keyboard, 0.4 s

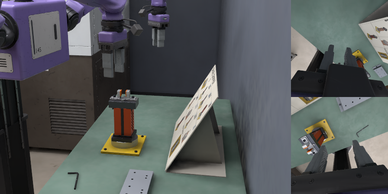R -96 269 1080, 0 100 0, -39 0 -92, 60. L 55 261 1531, 0 100 0, 50 0 -87, 28. Base. Camera 593, 0 31 95, 100 0 0

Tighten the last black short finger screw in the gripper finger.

esc
